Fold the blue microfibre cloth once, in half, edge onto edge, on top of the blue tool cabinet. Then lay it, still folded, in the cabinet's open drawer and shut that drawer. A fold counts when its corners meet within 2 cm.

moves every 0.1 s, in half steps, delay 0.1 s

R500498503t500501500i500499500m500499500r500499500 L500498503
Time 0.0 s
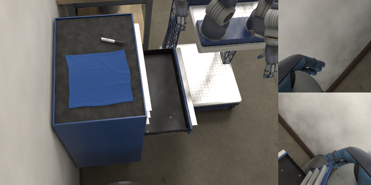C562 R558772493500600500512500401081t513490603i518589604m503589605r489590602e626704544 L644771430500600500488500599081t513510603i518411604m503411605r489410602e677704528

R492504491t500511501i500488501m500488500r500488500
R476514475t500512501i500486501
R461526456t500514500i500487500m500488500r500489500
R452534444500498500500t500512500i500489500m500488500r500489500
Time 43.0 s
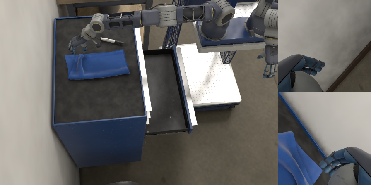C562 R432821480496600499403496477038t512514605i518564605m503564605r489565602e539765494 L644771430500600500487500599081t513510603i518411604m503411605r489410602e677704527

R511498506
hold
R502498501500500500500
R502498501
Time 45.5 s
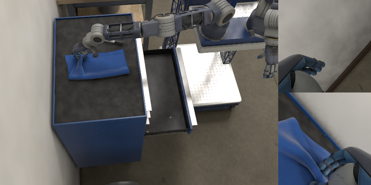C562 R433833479500600500400500501024t512522605i517558605m503557605r489558602e539775488 L644771430500600500487500599081t513510603i518411604m503411605r489410602e677704527

Rt500505500i500496500m500494500r500495500
Rt500505500i500496500m500494500r500495500
Rt500505500i500496500m500494500r500495500
Rt500506499i500496500m500494499r500495500
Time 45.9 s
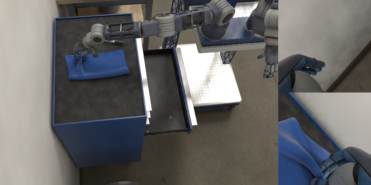C562 R433833479500600500400500501012t513528605i517553605m503550606r489551602e539775488 L644771430500600500488500599081t513510603i518411604m503411605r489410602e677704527

Rt500506499i500495500m500494499r500495500
Rt500505500i500495500m500494500r500495500
Ri500495500r500495500
Rt500506500i500494500m500493499r500495500
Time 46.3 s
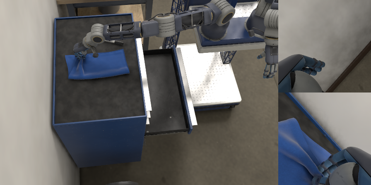C562 R433833479500600500400500501004t512531605i518549606m503546606r489545602e539775488 L644771430500600500488500599081t513510603i518411604m503411605r489410602e677704527

Rt500508499i500494499m500492498r500495500
Rt500504498i500492498r501495500
R500496503i500492498m501496498
R500494503499500502500t501505498
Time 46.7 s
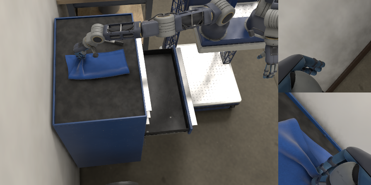C562 R433833479500600500400500501003t512529606i518545606m502543607r489539602e539775488 L644771430500600500488500599081t513510603i518411604m503411605r489410602e677704527

R501492506500500503500
R500492503500498507500t501514496i499495498m501494497
R496490502499498512500t502522492i498491496m501492496
R492490504500496517500t503528489i498487494m501490495
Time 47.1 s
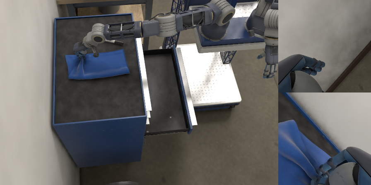C562 R433832479497600500400497500002t512529606i518543606m504543607r490538602e539773487 L644771430500600500487500599081t513510603i518411604m503411605r489410602e677704527

R488490506500494523500t503527489
R485494506500494527500
R481498508499492532500
R484504511498492529500
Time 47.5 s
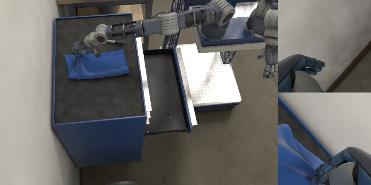C562 R428831480476597498403476495001t513530606i518544606m506543607r490538602e541767487 L644771430500600500488500599081t513510603i518411604m503411605r489410602e677704527

R490506510499496522500
R491504506500496517500
R492502504499496514500
R494496505499496514500
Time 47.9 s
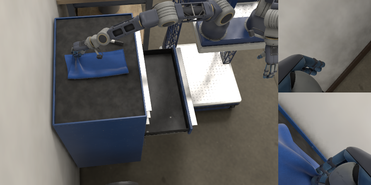C562 R425832481463593497407463493001t513530605i518544606m506544607r490538602e538762499 L644771430500600500487500599081t513510603i518411604m503411605r489410602e677704527

R496496502
R497494500
hold
hold
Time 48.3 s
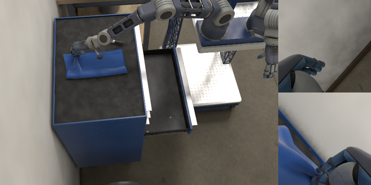C562 R425832481460592496409460492001t513530605i518544606m506544607r490538602e536761504 L644771430500600500487500599081t513510603i518411604m503411605r489410602e677704527

hold
R500498503499500502500
R503494502
R510484507
R516476509
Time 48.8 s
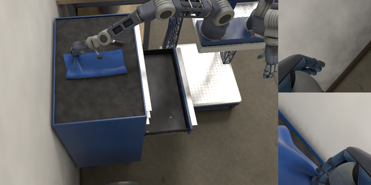C562 R425831481459591496409459492001t513530605i518544606m506544607r490538602e536760505 L644771430500600500488500599081t513510603i518411604m503411605r489410602e677704527

R516476515
R514482515
R505500514
R496514512
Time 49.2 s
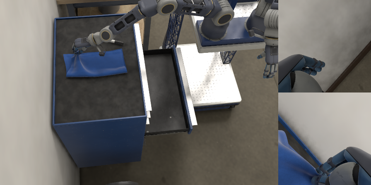C562 R428827483459591496409459492001t513530605i518544606m506544607r490538602e538755508 L644771430500600500487500599081t513510603i518411604m503411605r489410602e677704527

R490520507
R490516503
R494510501
hold
